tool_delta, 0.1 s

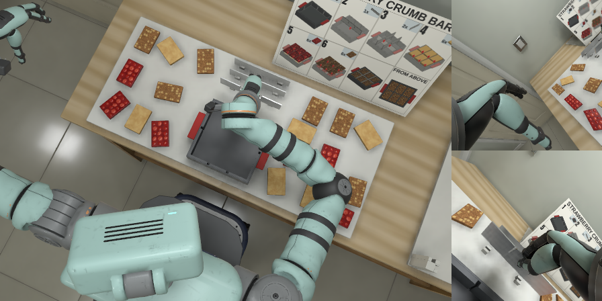R 66 1000 341, 6 99 11, 41 -12 91, 0, tips 13 35 104, 18 44 105, 4 44 105. L -394 749 370, 0 100 0, -41 0 -91, 81, tips 13 10 103, 18 -89 104, 3 -90 105. Base. Camera 1112, 0 98 18, 100 0 0

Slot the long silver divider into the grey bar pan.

R501455490501496500500t505532481i498477487m500486492 L500500500500500500500 B500500500
